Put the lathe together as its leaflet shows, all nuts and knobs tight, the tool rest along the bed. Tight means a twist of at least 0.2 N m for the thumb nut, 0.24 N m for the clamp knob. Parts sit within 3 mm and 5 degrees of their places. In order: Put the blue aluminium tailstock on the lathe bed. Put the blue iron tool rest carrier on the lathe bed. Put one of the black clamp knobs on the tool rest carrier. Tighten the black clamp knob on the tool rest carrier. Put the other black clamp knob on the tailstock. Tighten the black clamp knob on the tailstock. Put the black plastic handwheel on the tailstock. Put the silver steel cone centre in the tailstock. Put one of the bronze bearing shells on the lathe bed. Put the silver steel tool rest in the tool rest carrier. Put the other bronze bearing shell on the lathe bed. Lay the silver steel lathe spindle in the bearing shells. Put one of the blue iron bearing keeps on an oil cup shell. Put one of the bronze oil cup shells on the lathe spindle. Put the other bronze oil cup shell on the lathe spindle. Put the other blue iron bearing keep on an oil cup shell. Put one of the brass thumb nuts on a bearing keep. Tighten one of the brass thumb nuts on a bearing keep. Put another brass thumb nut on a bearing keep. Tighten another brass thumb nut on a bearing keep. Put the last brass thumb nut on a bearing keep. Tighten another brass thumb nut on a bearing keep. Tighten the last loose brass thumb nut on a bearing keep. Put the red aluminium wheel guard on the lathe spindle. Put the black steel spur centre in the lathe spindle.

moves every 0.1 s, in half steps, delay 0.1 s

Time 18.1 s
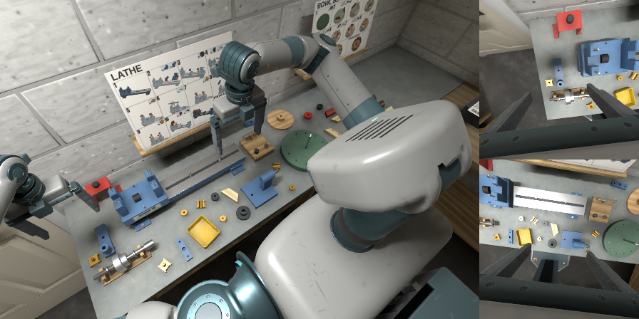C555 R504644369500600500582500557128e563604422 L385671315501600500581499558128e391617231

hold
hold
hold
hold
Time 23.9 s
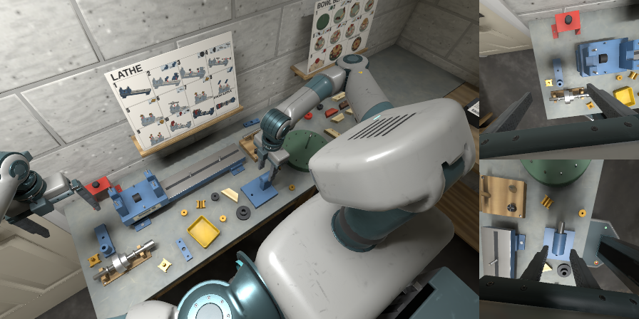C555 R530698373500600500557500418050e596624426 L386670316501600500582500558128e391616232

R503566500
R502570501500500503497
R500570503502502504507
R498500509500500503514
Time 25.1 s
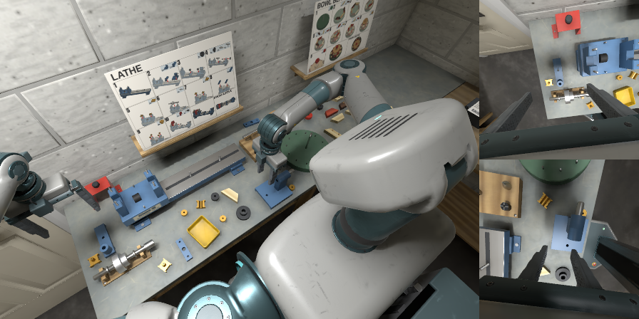C555 R530702373502600498558497418054e596627426 L386670316500600500581500558128e391615232

R533466499494500498500
R547476498493500496500
R557488499490500494500e558486497
R562498498490500494500
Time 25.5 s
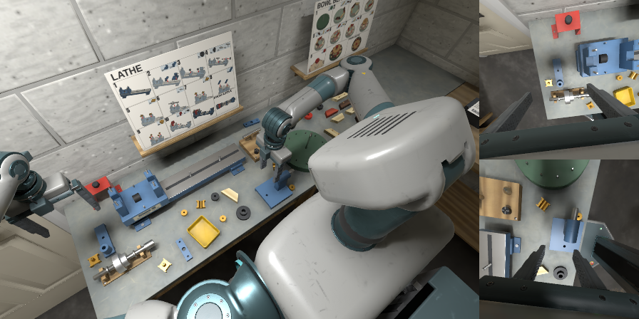C555 R534697374503600496558495418064e601624426 L386671316501600500582500558128e391615232

R555500500491500495500
R543502500493500496500
R525500498494500498500
R513500498
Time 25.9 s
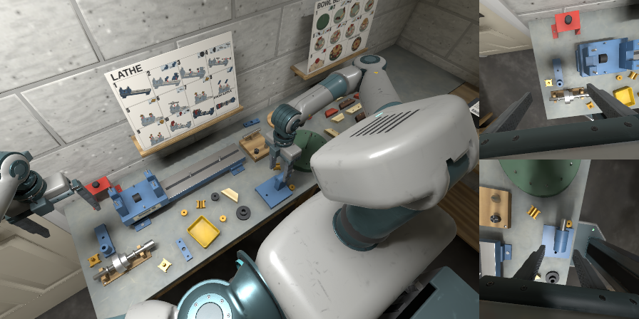C555 R543697374506599491557489419064e611623425 L386670316501600500582500558128e391615232

hold
hold
R503500500500500500503
R503504500
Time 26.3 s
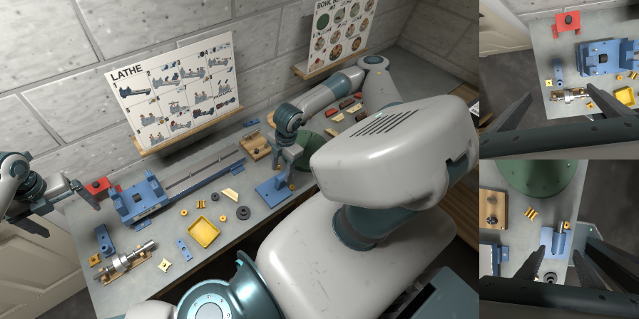C555 R544697373506599489557487419064e612623425 L386671316501600500582500558128e391615232

R503510500500500500496
R503514500498500499500
R503516500498500499497
R503514500
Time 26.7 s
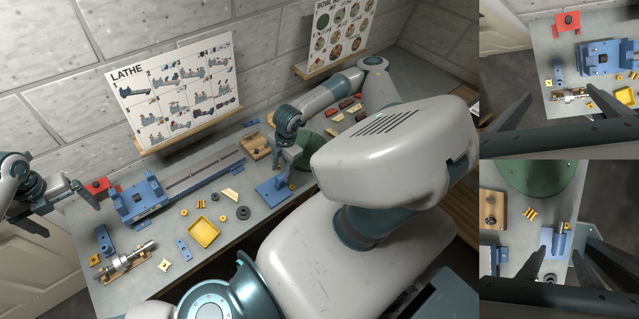C555 R544698374507599489557487419058e612623425 L386671316501600500582500558128e391615232

R503514500500500497500
R503514500
R504514498
R504514498498498499500
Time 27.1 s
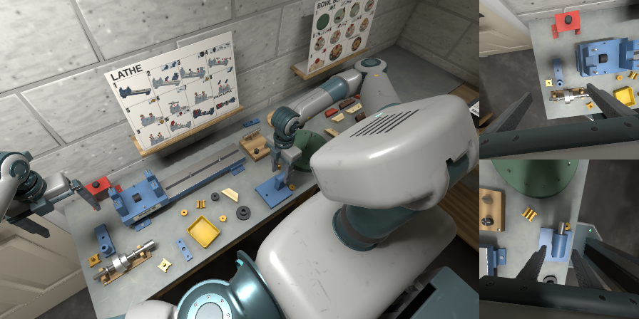C555 R544701374508599488557486419058e612625425 L386671316501600500582500558128e391615232

R504514498
R504514498498500499494
R504514498
R504514498
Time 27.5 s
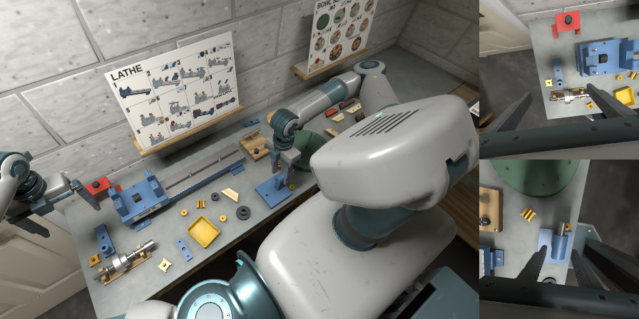C555 R545703374509599488558485420052e612627424 L386671316501600500582500558128e391615232

R504514498
R504514498
R505514497
R505514497
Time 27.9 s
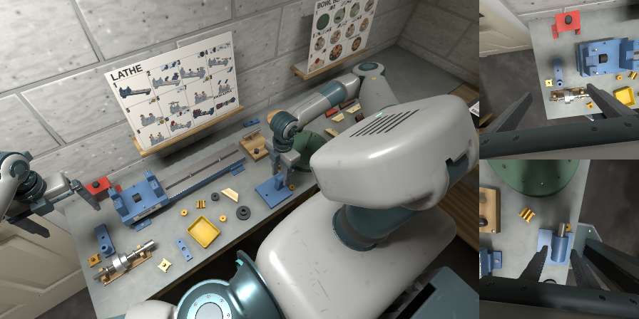C555 R545706373509599488557484419052e612628424 L386671316501600500582500558128e391615232

R505514497500500500503
R503514497
R501514498500500500495
R501510498
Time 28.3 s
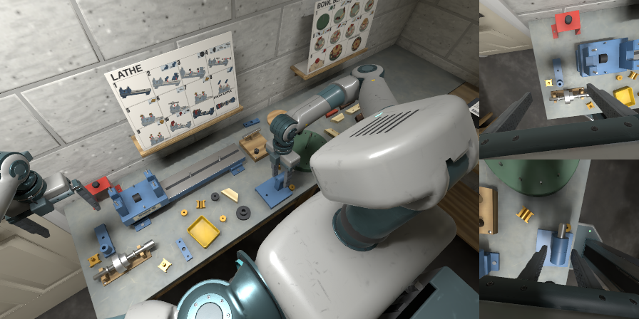C555 R545708373510599488557484419055e612630424 L386671316501600500582500558128e391615232

hold
hold
hold
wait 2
R503500500500500500460
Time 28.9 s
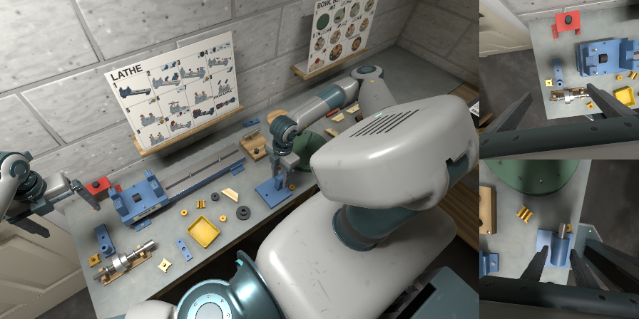C555 R545710373510599488557484419051e612631424 L386671316501600500582500558128e391615232

R503500500500500500460
R503500500500500500464
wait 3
R501486498e496486505
R498468499
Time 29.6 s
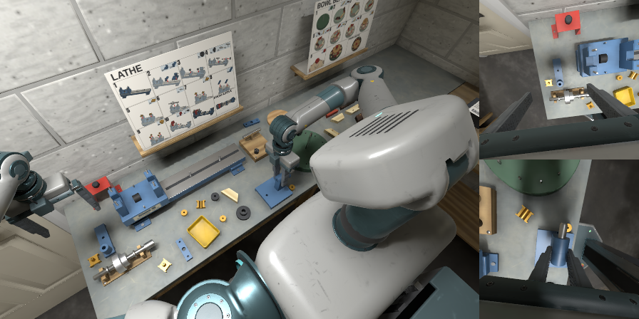C555 R545710373510599487557484420033e612631424 L386671316501600500582500558128e391615232

R493440502
R485418505
R469410515
R451418524
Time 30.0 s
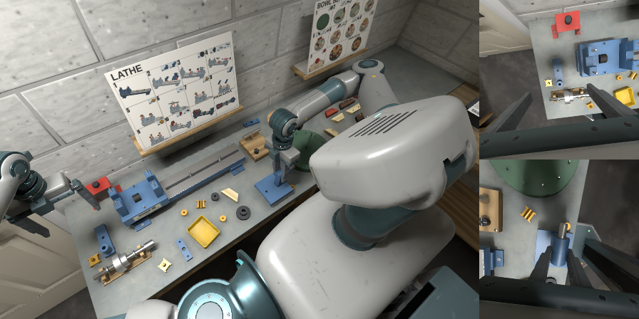C555 R544701374510599487557484419033e611626425 L386670316500600500582500558128e391615232

R437428533
R431438538500500503500e449458507
R428442541
R429446542
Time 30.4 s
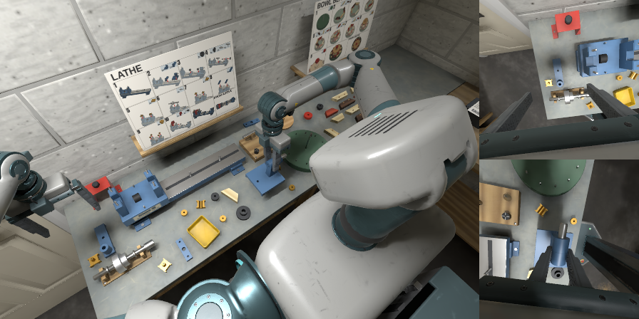C555 R534690379510599487557484420033e604619426 L386671316501600500582500558128e391615232

R428458547
R427470551
R425482554
R425488557
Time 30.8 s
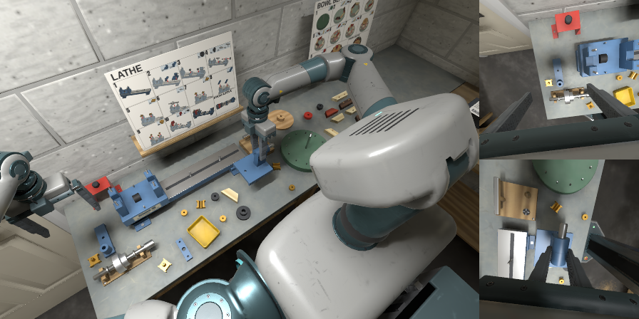C555 R521684387510599487557484420033e595615427 L386671316500600500582500558128e391615232

R425492560e442494497
R427494561
R428494562
R431494562
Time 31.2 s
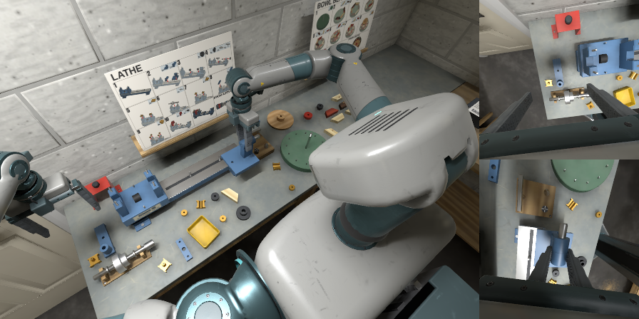C555 R509684397510599487557484420033e586614426 L386671316500600500582500558128e391615232

R438498557
R447502549
R463510537
R478512523
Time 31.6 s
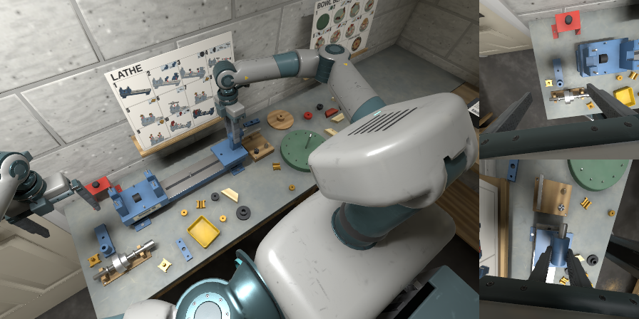C555 R498685406509599487557484420033e578614425 L385671316501600500582500558128e391615231

R492508512
R499502504
hold
hold
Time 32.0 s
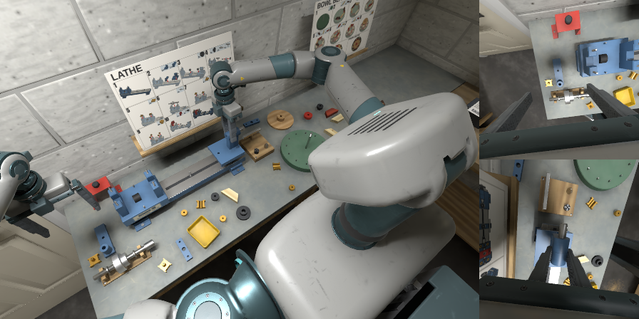C555 R496687408509599487557485420033e575616425 L386671316501600500582500558128e391615231

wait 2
R503494500500502500500
R503496500498502499500
R504498501496502499500
R504500501496502499500
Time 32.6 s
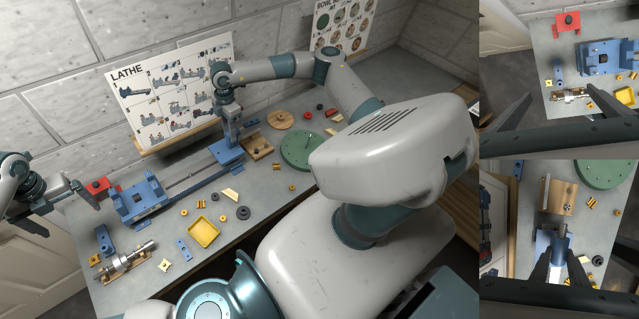C555 R496687409509599487557484419033e575616425 L386671316501600500582500558128e391615231

R504502501
R504506501
R506508500
R504508498
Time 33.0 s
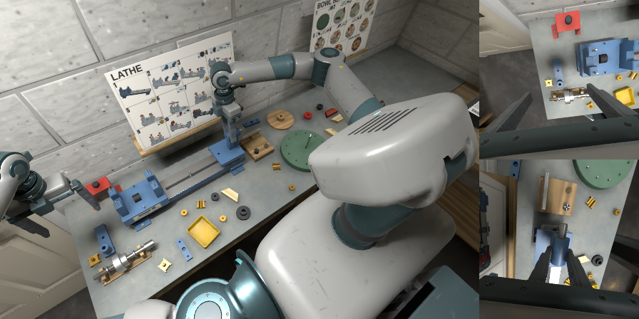C555 R496688409510598485556482419033e575617425 L386671316501600500582500558128e391615231

R504508498
R503494500
hold
R501492498
